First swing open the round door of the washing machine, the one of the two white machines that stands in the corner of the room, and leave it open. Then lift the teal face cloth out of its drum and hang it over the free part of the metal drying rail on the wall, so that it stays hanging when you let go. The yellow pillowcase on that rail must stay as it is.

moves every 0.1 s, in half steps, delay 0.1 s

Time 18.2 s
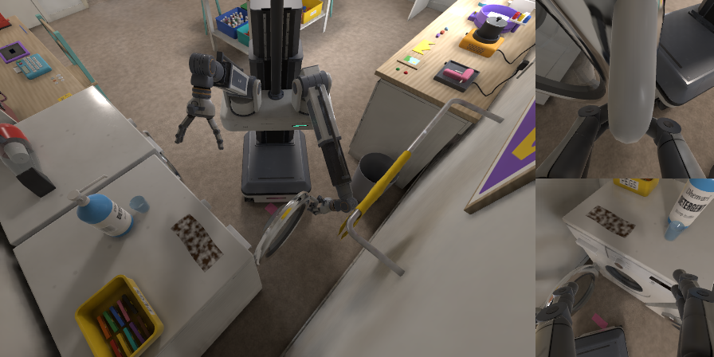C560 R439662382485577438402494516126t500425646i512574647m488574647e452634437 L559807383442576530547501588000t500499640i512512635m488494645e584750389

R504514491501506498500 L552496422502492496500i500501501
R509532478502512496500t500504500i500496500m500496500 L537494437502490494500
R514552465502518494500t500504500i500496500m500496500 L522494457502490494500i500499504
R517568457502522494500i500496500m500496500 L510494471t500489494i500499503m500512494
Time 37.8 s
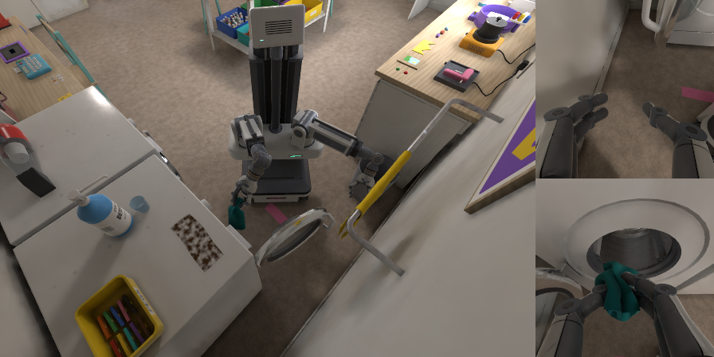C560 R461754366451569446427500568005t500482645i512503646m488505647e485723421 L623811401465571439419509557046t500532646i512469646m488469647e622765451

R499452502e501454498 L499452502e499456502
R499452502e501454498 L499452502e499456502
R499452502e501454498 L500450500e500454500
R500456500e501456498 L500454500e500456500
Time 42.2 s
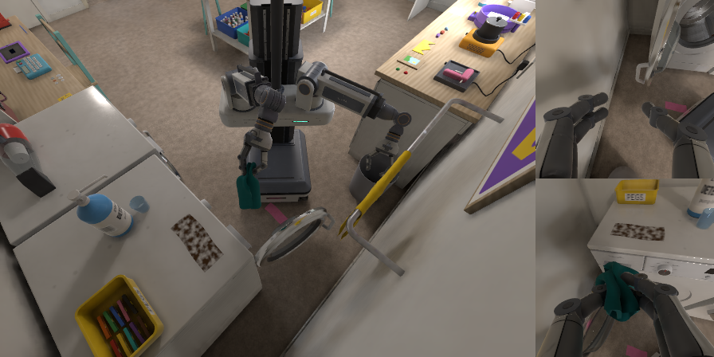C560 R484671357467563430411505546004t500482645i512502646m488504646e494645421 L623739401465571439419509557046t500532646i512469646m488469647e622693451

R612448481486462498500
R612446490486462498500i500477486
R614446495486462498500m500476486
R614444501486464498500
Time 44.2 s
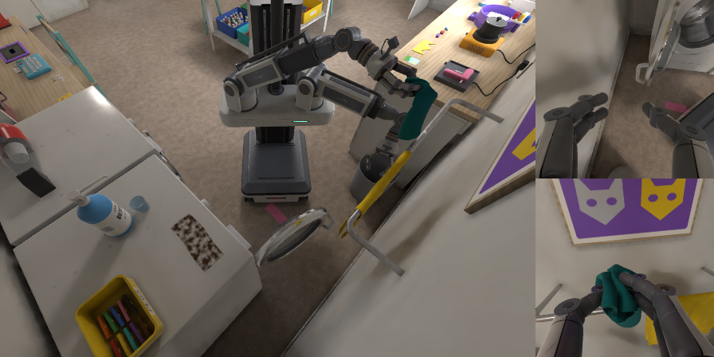C560 R602612388567514427426503433003t500480646i512500644m488501644e542619443 L623738401465571439419509557046t500532646i512469646m488469647e622693451

R573462532488480493500
R570478492492488494500
R567492458495494496500
R565498440
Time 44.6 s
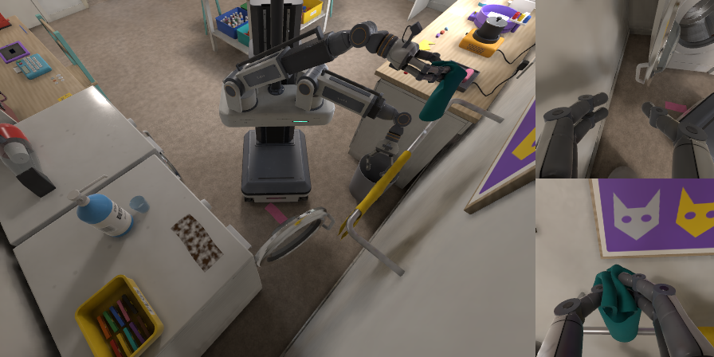C560 R618605392575506434434501425003t500480646i512499644m488501643e552616443 L623738401465571439419509557046t500532646i512469646m488469647e622693451

R562502439
R555510445
R544524455
R524548473501498503500
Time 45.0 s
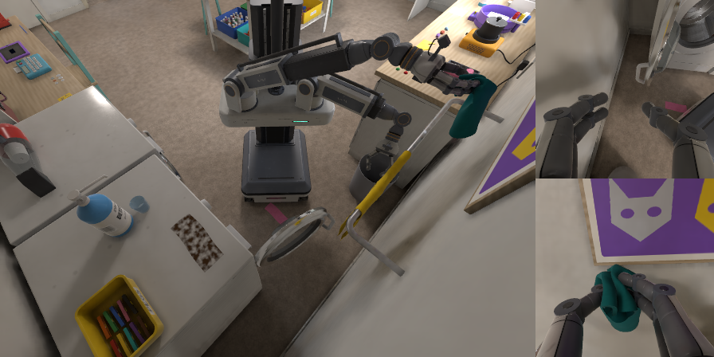C560 R632607379575506435434501424003t500480646i512499644m488501643e565616432 L623739401465571439419509557046t500532646i512469646m488469647e622693451

R506570492504498506500
R497580501506500507500
R494580504506500507500
R487570512504498506500
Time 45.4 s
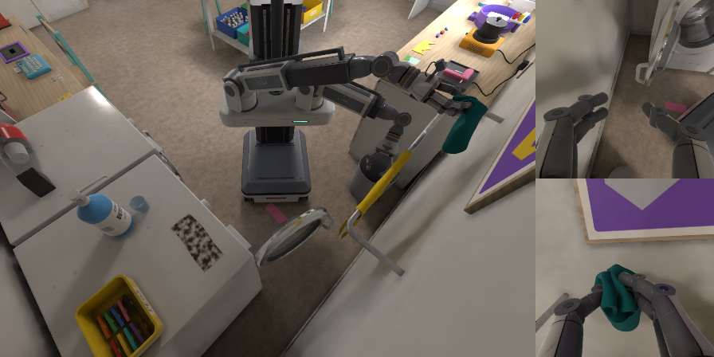C560 R634623377575511435435501424003t500480646i512499644m488501643e568626428 L623739401465571439419509557046t500532646i512469646m488469647e622693451

R476558521504498506500
R468544530504500506500
R464534535504500506500
R463530537502500505500
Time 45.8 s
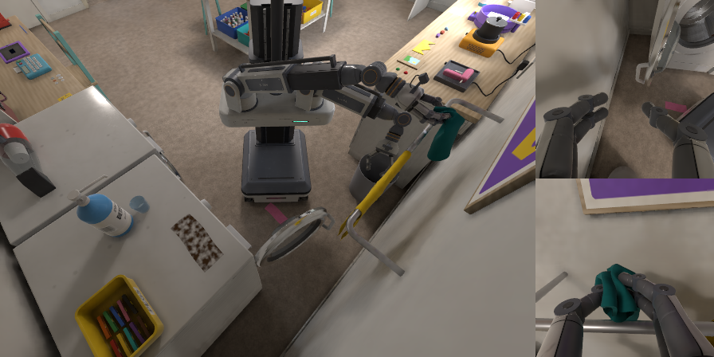C560 R629635381575516436435501424003t500480646i512499644m488501644e564635432 L623739401465571439419509557046t500532646i512469646m488469647e622693451

R463528537502500505500
R464528535503498503500
R466528531503498503500
R470532525503500503500
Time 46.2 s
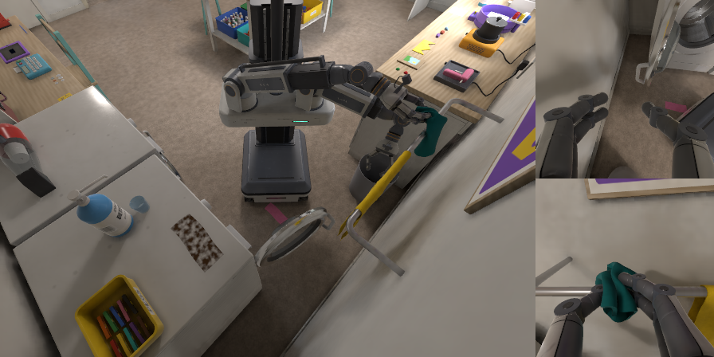C560 R621642389575519436435501424003t500480646i512499644m488501644e556640439 L623738401465571439419509557046t500532646i512469646m488469647e622693451

R479534520502500505500
R486536514502500505500
R490536509503500503500
R493530506503498503500
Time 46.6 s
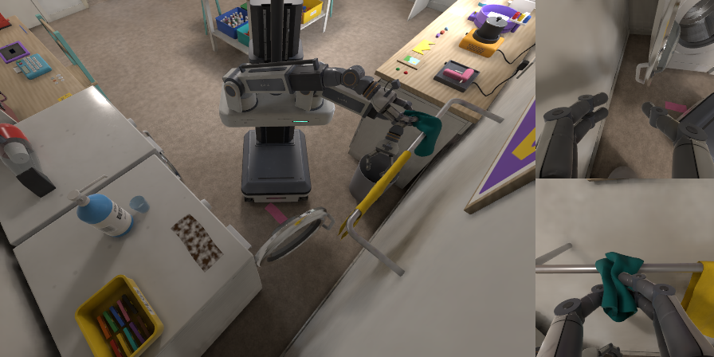C560 R617650392574523436435500424003t500480646i512499644m488501644e552645443 L623738401465571439419509557046t500532646i512469646m488469647e622693451

R494520504
hold
R497500503500500500500
hold
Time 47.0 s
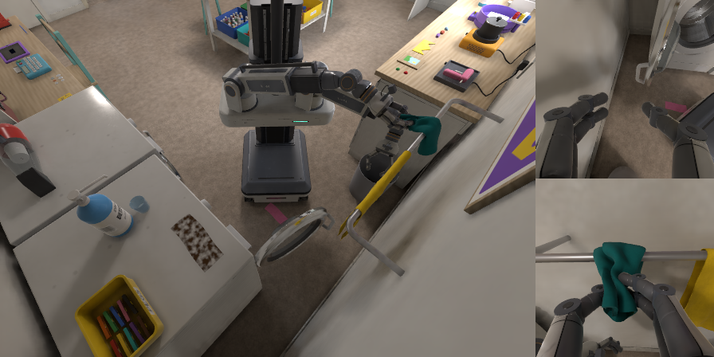C560 R617654393574524437435500424003t500480646i512499644m488501644e551649443 L623738401465571439419509557046t500532646i512469646m488469647e622693451

hold
hold
hold
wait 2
R498498499500500500500
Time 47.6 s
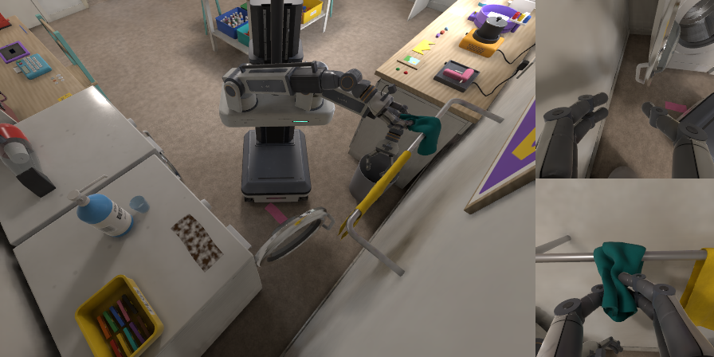C560 R617655393574524437435501424003t500480646i512499644m488501644e551649444 L623738401465571439419509557046t500532646i512469646m488469647e622693451

Rt500529484i500486491m500485492
Rt500507496i500511502m500510502
Rt500478501i500541504m500533505
Rt500467500i500547503m500546503
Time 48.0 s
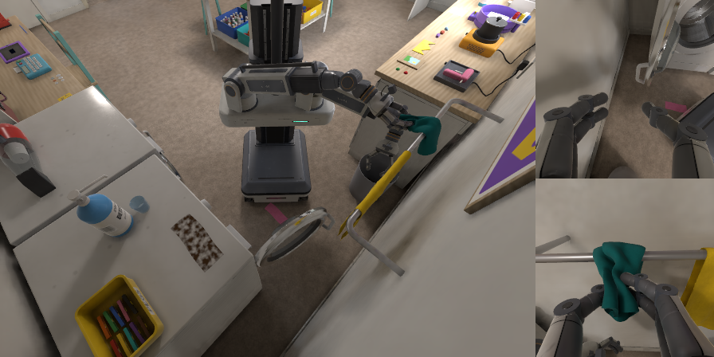C560 R617655393574524437435501424009t500480645i512506645m488507645e551649444 L623738401465571439419509557046t500532646i512469646m488469647e622693451

Rt500464499i500541499m500544499
R497496501t500483498i500522497m500525497
Rt500496499i500509498m500509498
Ri500502500
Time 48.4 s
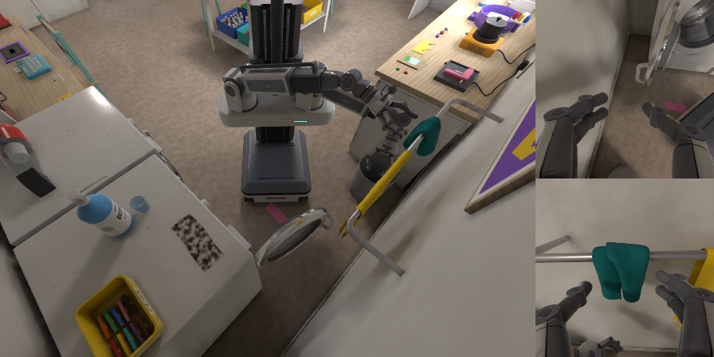C560 R617655393574524437435501424089t500446645i512551646m488552647e551649444 L623738401465571439419509557046t500532646i512469646m488469647e622693451

Rm500499500
hold
R493496508
R482494518
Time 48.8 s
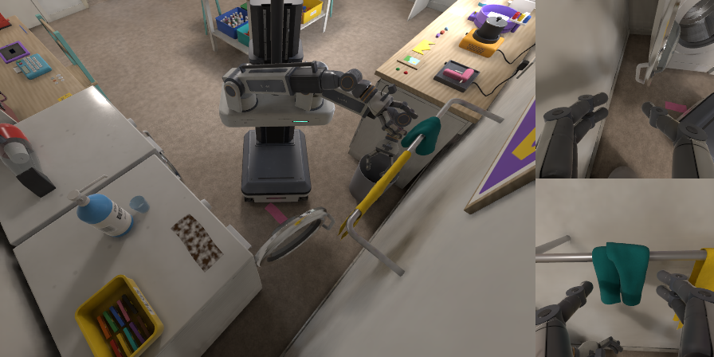C560 R617655393574524437435501424088t500447645i512552647m488552646e551649444 L623738401465571439419509557046t500532646i512469646m488469647e622693451

R465490533
R447488550
R436486560
R433486563
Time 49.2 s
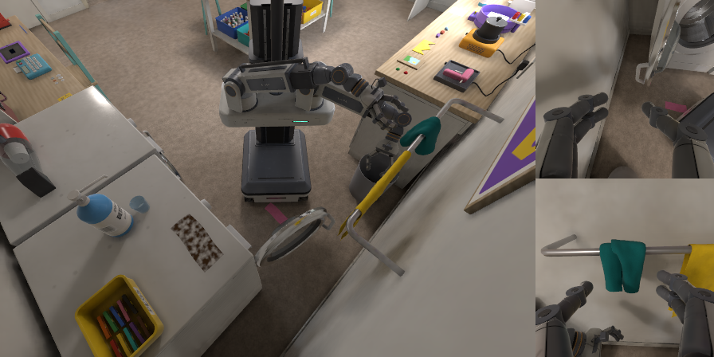C560 R608653402574524437435500424088t500447645i512552647m488552646e544648450 L623738401465571439419509557046t500532646i512469646m488469647e622693451

R443488555
R460490540
R476492522
hold
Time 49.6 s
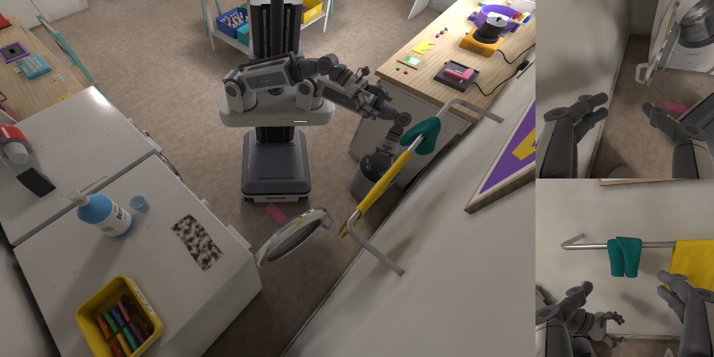C560 R598651412574524437435501424088t500447645i512552647m488552646e533648460 L623738401465571439419509557046t500532646i512469646m488469647e622693451

hold
hold
hold
R497498501
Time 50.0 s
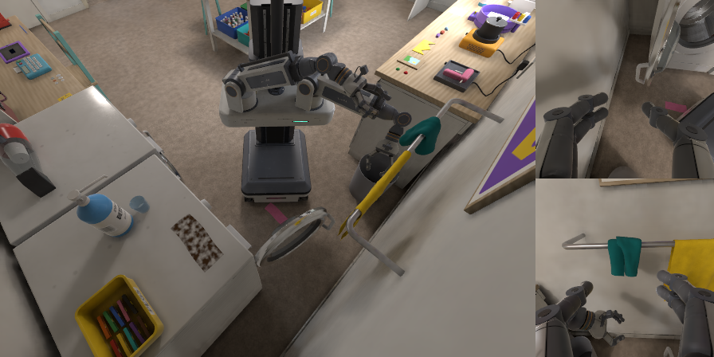C560 R597651412574524437435501424088t500447645i512552647m488552646e532647461 L623738401465571439419509557046t500532646i512469646m488469647e622693451

hold
hold
hold
hold
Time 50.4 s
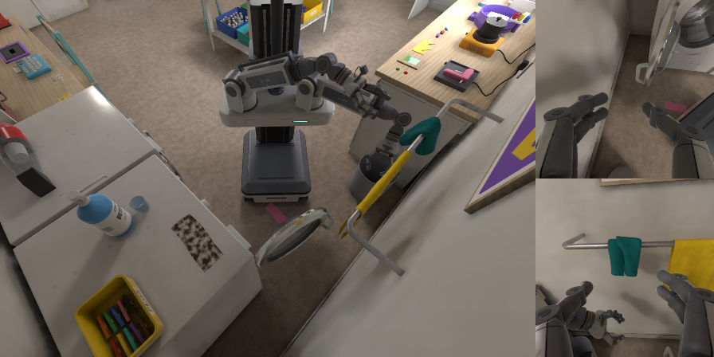C560 R597651412574524437435501424088t500447645i512552647m488552646e532647461 L623738401465571439419509557046t500532646i512469646m488469647e622693451

hold
hold
hold
hold
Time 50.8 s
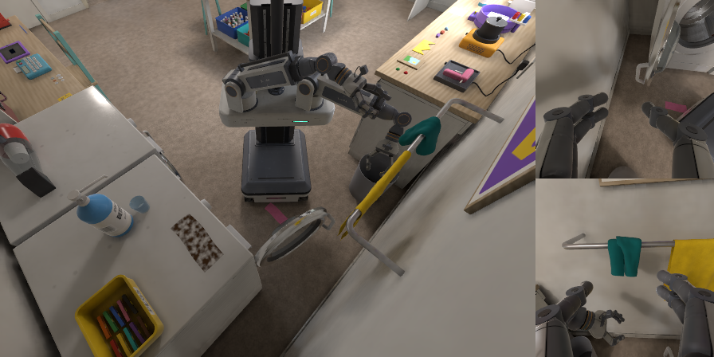C560 R597651412574524437435501424088t500447645i512552647m488552646e532647461 L623738401465571439419509557046t500532646i512469646m488469647e622693451

hold
hold
hold
hold
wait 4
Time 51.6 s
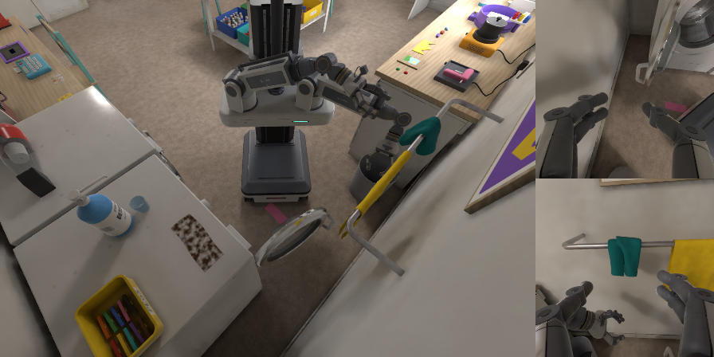C560 R597651412574524437435501424088t500447645i512552647m488552646e532647461 L623738401465571439419509557046t500532646i512469646m488469647e622693451

hold
hold
hold
hold
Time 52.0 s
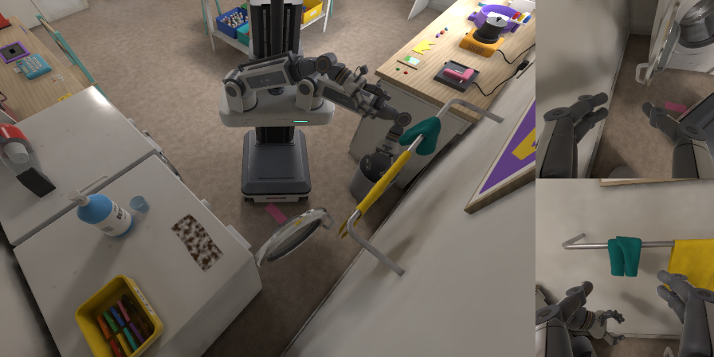C560 R597651412574524437435501424088t500447645i512552647m488552646e532647461 L623738401465571439419509557046t500532646i512469646m488469647e622693451

done
